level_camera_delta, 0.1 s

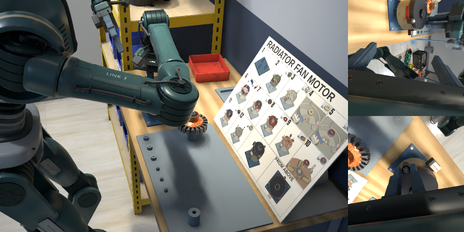R -48 590 967, -1 100 1, -96 -1 28, 17. L -182 532 1179, 40 59 -70, -5 -75 -66, 110. Base. Camera 711, 0 57 82, 100 -1 0

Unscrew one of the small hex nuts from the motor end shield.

R500500500500500500500 B500500500
